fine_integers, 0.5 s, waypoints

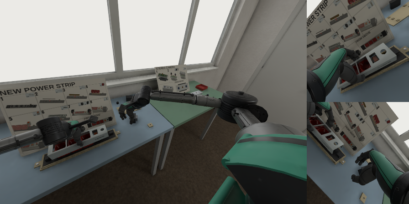R 548 -200 105, 0 1 -100, 95 30 0, 42, tips 15 18 124, 23 75 126, 6 75 125, -10 40 66, -22 39 59. L 574 27 71, 7 -6 -100, -100 2 -7, 53, tips 15 -12 124, 24 -80 125, 6 -80 125, -10 -42 56, -22 -41 51. Base. Camera 144 -53 509, 66 -51 -55, -57 -82 9
54796,-19961,10479,-18594,-25261,-75,4198,1518,1828,12405,2342,7540,12556,642,7511,12513,-974,4033,6575,-2171,3916,5937,57407,2658,7123,-21888,22316,-1409,5287,1520,-1203,12427,2356,-7987,12546,644,-7992,12505,-991,-4191,5625,-2167,-4110,5121,0,0,0

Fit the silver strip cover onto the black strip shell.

54820,-19915,10495,-18592,-25262,-74,4161,1537,1833,12402,2337,7600,12553,640,7518,12510,-974,4033,6581,-2143,3919,5886,57546,2756,6525,-22033,22261,-1771,3839,1616,-3019,12166,2275,-7052,12456,623,-7063,12323,-1036,-4126,5664,-2111,-4073,5163,19,4,2
